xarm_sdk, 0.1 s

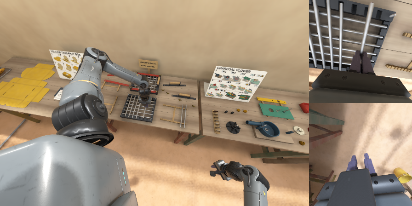R 554 -129 875, 0 0 -100, 0 -100 0, 24. L 280 496 907, 0 1 -100, 85 -53 0, 9. Base. Head 68 60. Camera 185 62 1710, 19 46 -87, 93 -37 0
right.set_servo_cartesian([554.1, -129.1, 874.5, 179.7, -0.1, 0.0])
right.set_gripper_position(216)
left.set_servo_cartesian([279.8, 495.5, 906.8, -179.9, -0.6, 57.8])
left.set_gripper_position(82)
base.move(0.0, 0.0, 0.0)
head.move(68.0, 60.1)

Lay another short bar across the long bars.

right.set_servo_cartesian([554.4, -129.2, 874.6, 179.7, -0.1, 0.0])
left.set_servo_cartesian([255.7, 510.7, 900.8, -179.9, -0.5, 57.8])
left.set_gripper_position(0)
